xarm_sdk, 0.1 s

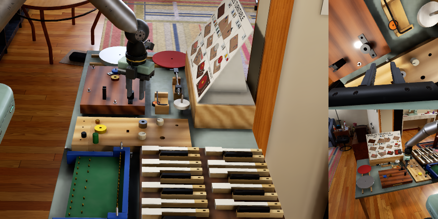R 537 181 859, 0 0 -100, 91 -41 0, 33. Base. Camera 544 -1274 1673, 5 86 -51, 100 -3 5
arm.set_servo_cartesian([536.7, 181.4, 859.1, -180.0, 0.1, 65.6])
arm.set_gripper_position(259)
base.move(0.0, 0.0, 0.0)

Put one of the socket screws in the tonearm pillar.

arm.set_servo_cartesian([539.6, 171.4, 839.1, -180.0, 0.0, 82.3])
